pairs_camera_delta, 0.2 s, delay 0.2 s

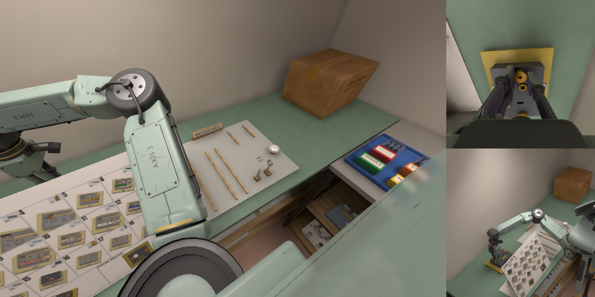R -527 106 514, 0 67 74, -46 -66 59, 23. Base. Head -30 48. Camera 536, 0 -67 -74

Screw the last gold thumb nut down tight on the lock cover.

position x=+1 y=+1 z=+1 rotation rx=+0.0 ry=-0.2 rz=-0.3 grip=+15 | base forward=+0 left=+0 turn_left=+0.0
